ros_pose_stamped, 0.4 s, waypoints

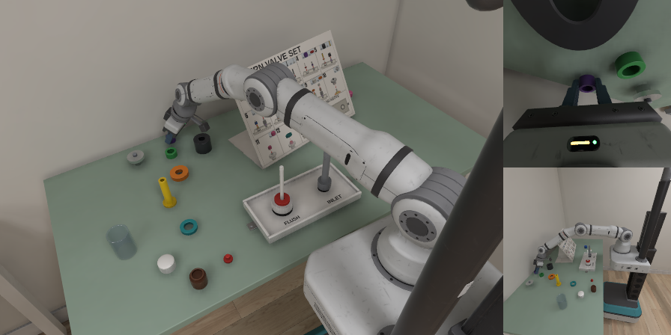R 834 312 818, 37 34 -87, -68 73 0, 30. Base. Camera -195 442 1627, 66 -27 -70, -43 -90 -7
pose: {position: {x: 0.8341, y: 0.3125, z: 0.8185}, orientation: {x: -0.353, y: 0.899, z: 0.093, w: 0.240}}
gripper: {position: 0.0295}
base: {forward: 0.0000, left: 0.0000, turn_left: 0.000}

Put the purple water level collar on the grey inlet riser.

pose: {position: {x: 0.8182, y: 0.3105, z: 0.8895}, orientation: {x: -0.437, y: 0.861, z: 0.115, w: 0.232}}
gripper: {position: 0.0000}
base: {forward: -0.0001, left: 0.0000, turn_left: 0.000}
